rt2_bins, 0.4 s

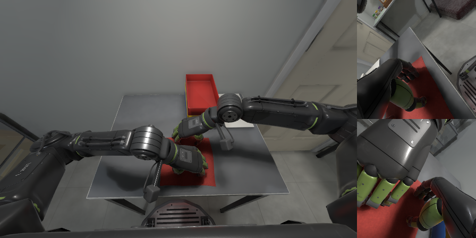R 361 -45 22, 6 1 -100, 5 100 1, 50, tips 15 14 124, 21 79 125, 4 79 125, -12 80 121, -28 82 109. L 250 -41 20, 7 -1 -100, 4 100 -1, 50, tips 15 -14 124, 21 -79 126, 4 -79 125, -12 -79 122, -28 -82 109. Base. Camera 98 -3 490, 64 -2 -77, -3 -100 0

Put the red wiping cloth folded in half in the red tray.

0 129 128 127 128 128 128 122 128 128 128 128 128 128 128 128 128 128 128 128 128 128 128 129 128 128 128 128 128 123 128 128 128 128 128 128 128 128 128 128 128 128 128 128 128 128 128 128
